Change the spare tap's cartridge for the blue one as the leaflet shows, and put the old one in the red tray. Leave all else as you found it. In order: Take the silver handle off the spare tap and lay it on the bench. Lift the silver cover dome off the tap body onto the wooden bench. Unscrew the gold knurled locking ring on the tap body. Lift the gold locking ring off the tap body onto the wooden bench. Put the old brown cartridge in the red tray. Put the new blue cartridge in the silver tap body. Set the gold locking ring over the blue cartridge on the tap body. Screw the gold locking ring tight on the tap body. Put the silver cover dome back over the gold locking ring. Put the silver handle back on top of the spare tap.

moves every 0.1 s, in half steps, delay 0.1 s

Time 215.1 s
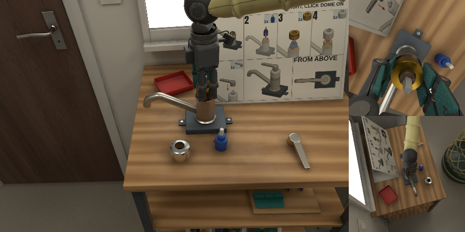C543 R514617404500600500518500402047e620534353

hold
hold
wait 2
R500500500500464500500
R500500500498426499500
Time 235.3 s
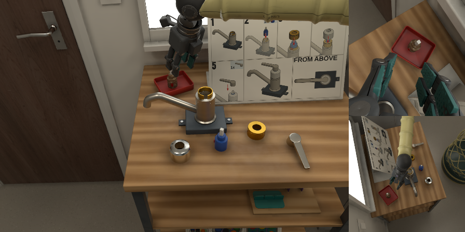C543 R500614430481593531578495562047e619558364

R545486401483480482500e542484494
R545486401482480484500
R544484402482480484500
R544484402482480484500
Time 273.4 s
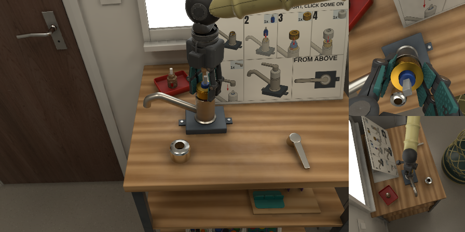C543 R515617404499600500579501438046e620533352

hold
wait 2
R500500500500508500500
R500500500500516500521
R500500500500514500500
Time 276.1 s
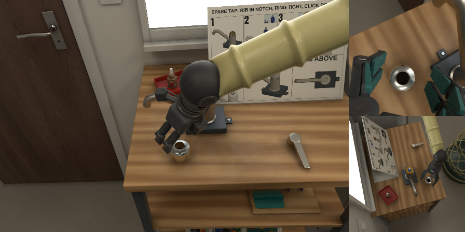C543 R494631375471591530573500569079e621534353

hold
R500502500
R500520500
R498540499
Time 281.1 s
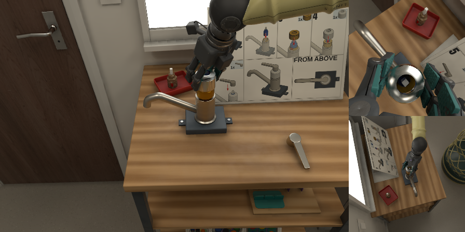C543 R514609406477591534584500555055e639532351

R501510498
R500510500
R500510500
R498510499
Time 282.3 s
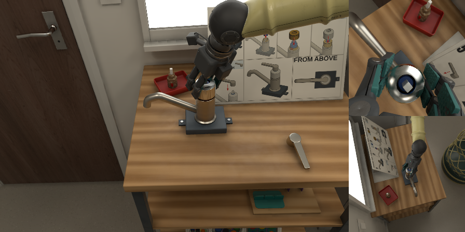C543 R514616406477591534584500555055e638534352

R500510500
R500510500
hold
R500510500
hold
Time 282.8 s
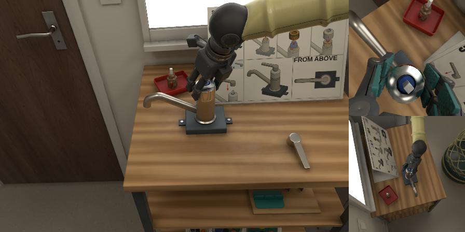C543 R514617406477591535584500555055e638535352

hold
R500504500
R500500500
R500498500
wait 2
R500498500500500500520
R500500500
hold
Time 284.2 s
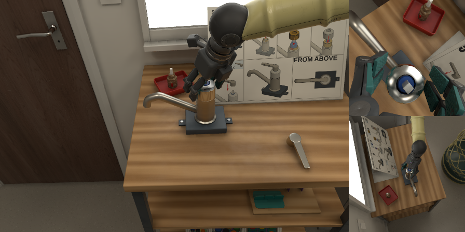C543 R514617406477591535584500555076e638535352

R515420491502502501500
R535422482503504499500
R562458473503506499500
R582504465503508499500
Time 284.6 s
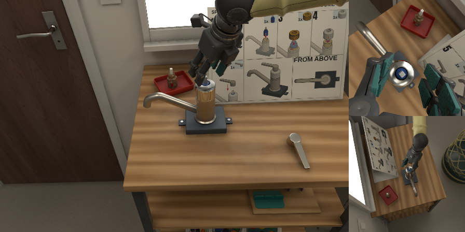C543 R518601404478591536585500553058e643528348

R589532462506512499500
R587540461506512499500
R586544458506512499500e575510477
R587544461506512499500e575514477
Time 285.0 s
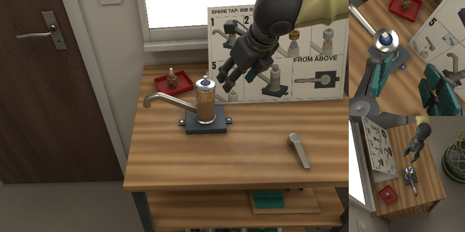C543 R536606396480589541588498547058e660527341

R588542464506512499500e571514474
R587544461506512499500e571516474
R585544460506512499500e571522474
R583546463506512499500
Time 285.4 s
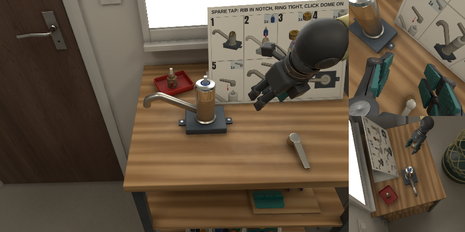C543 R556615388484587547592496538058e677530336

R569558471503508499500
R548564476503504499500
R526556486
R509538494
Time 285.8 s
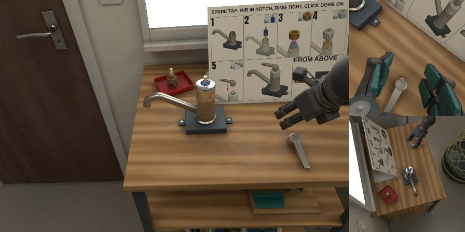C543 R571628381487585551594495533058e690537332

R501518498
hold
hold
R498516499498502499500
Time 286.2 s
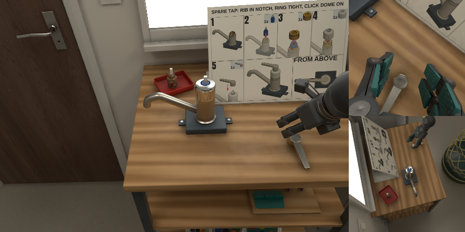C543 R573633381487585551594495532058e690539334

R498534499
R498540499500502500500
R501534498
R501526498
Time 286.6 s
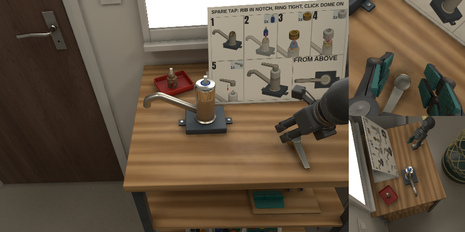C543 R572639381488585551595494531058e688541336

R498518499
R498508499500502500500
hold
hold
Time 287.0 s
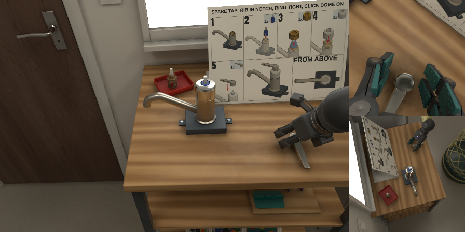C543 R572643380489585551595495530058e687543338

R498500499500500500460
R500500500500500500460
R500500500500500500460
R500500500500500500460
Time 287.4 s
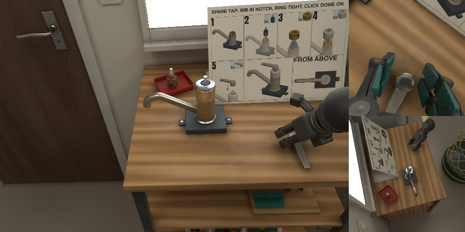C543 R572643380489585551595495530044e687543338

R498500499500500500490
R498500499500500500490
R498500499500500500490
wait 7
R497500501
hold
hold
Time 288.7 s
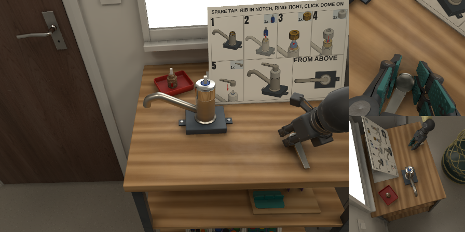C543 R572643380489585551595495530030e686543338

R500500500
R500496500
R496472502
R487446506497504501500
R466430512490520505500e469466499
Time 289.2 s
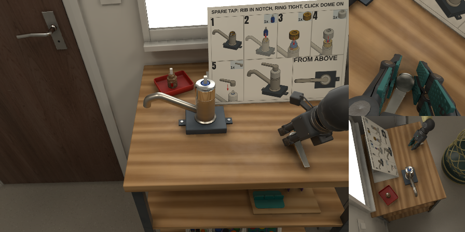C543 R572641381488585551595495530030e687542337

R445428522485538509500
R432436532481556511500
R425440535480568513500
R423440534480574513500
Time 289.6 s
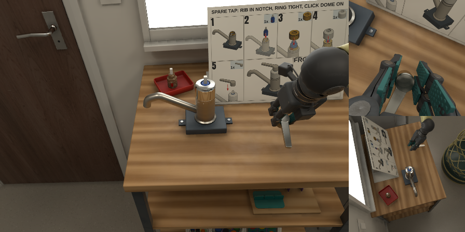C543 R561626385496590543600503503030e674533339

R425442532482578510500
R426442533485578505500
R425442535489578502500
R423440534491580499500
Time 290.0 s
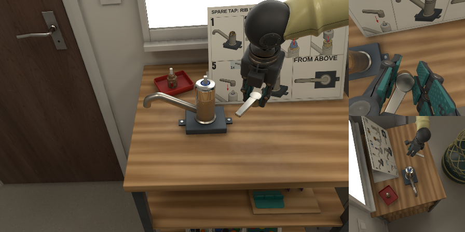C543 R545613393510596527584506446030e649524343

R425440532493578496500e373486506
R425442532497572493500
R430450531500560493500
R439470528502540494500
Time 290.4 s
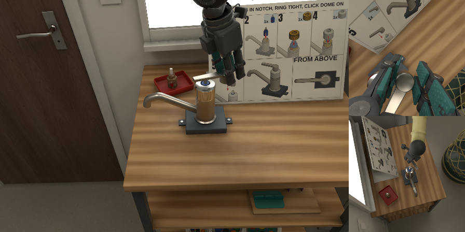C543 R528600400524597510539500408030e621521344

R453496522502520497500
R475518513501508498500
R492524505
R500516500
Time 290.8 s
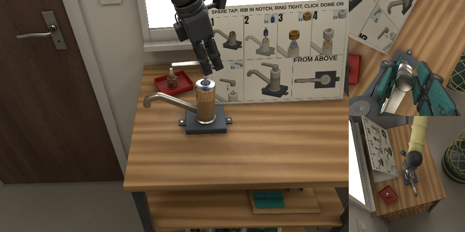C543 R518598405529596505519499402030e605523345

hold
hold
hold
R500500500
R499504497502498501500
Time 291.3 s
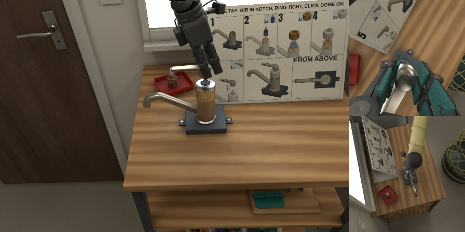C543 R518600405529596505519499402030e605524345

R500508496
R501508498501498503500
R500510500
R500510500
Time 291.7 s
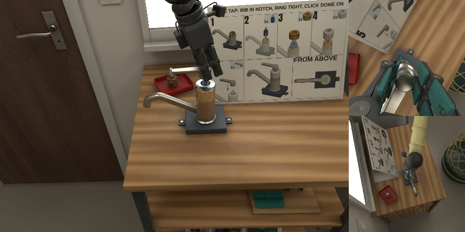C543 R518602405528596506520501402030e606524345

R500512500
R500510500
R500510500
R500510500
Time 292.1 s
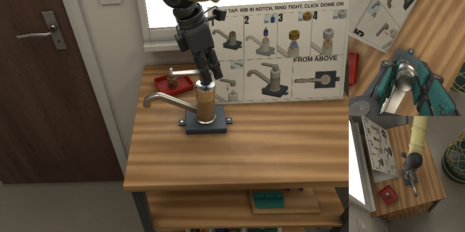C543 R518604405527596506521500402030e606524346

R498510499
R500510500
R500506500
R500506500
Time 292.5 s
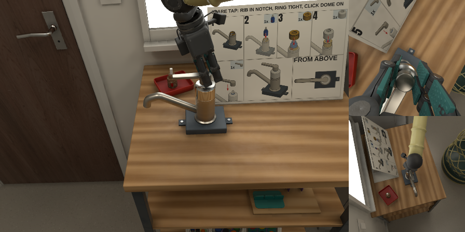C543 R518606405527596506520500402030e606525346

hold
hold
R500502500
R500500500501500498523
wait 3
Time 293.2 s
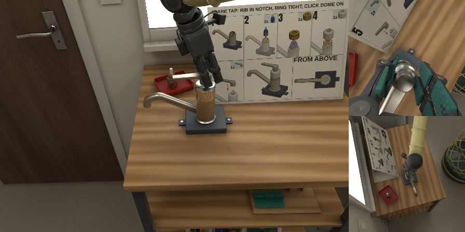C543 R518606405528596507520501402049e606525346

hold
hold
R500476500
R501450498
R507432485504500500500
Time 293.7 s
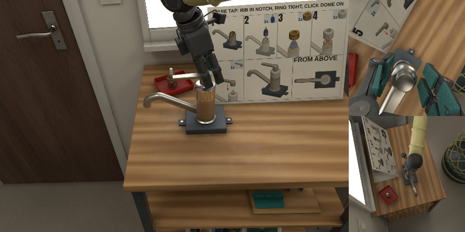C543 R518604405528596507520501402053e606524346

R516428472512498500504
R529438455519498500500
R539456439526498500500e562438452
R541472441526496500500
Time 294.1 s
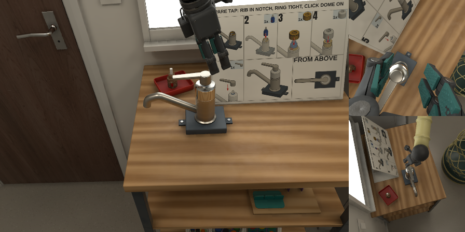C543 R521590399527595515521509403057e612514338

R534480448522496500500
R524488463514498500500
R513492475507500500500
R506496490503500499500
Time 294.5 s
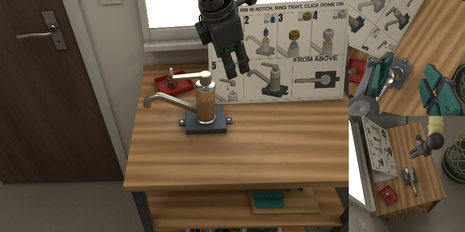C543 R529585387526591532524526406057e623503329

hold
hold
hold
hold
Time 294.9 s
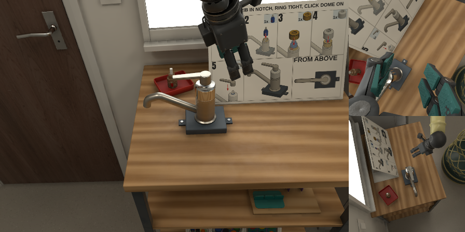C543 R530585386526591533524527407057e624502328

hold
hold
hold
hold
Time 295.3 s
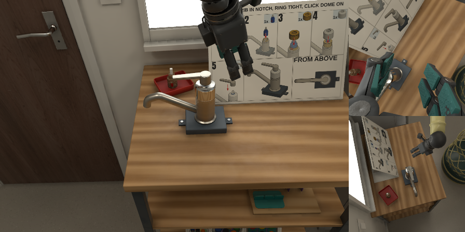C543 R530585386526591533524527407057e624502328

hold
hold
hold
hold
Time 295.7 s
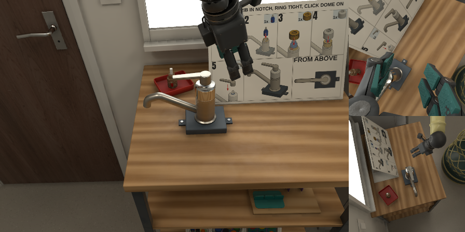C543 R530585386526591533524527407057e624502328

done
